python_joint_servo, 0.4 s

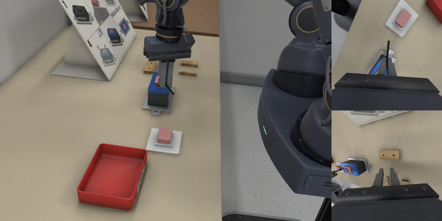R joints 21 35 -1 88 6 58 -24, 487 -299 78, 0 42 -91, 0 -91 -42, 18. L joints -60 54 -43 93 17 53 136, 445 -14 98, 2 3 -100, 87 49 3, 4. Torso joints 537. Base. Camera 376 771 521, 6 -84 -54, -99 -12 6
right.servo_j([0.363, 0.610, -0.011, 1.541, 0.105, 1.019, -0.425])
right.gripper.move(0.018)
left.servo_j([-1.048, 0.941, -0.743, 1.631, 0.300, 0.928, 2.372])
left.gripper.move(0.004)
torso.move(0.537)
base.move(0.000, 0.000, 0.000)

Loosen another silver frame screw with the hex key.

right.servo_j([0.362, 0.609, -0.011, 1.542, 0.105, 1.018, -0.424])
left.servo_j([-1.068, 0.951, -0.765, 1.637, 0.325, 0.942, 2.454])
left.gripper.move(0.000)
